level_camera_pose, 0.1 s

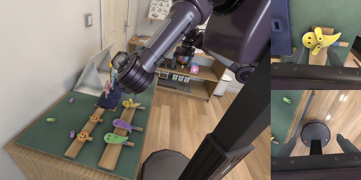R 337 344 827, 0 100 0, 94 0 33, 110. L 19 525 637, 3 100 -5, 98 -4 -21, 60. Base. Camera 1383, 6 57 82, 99 -11 0
R584586457500600500594500533110 L505631409503600495598496479060 B500500500

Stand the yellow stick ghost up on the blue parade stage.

L504631410505600494600495494060
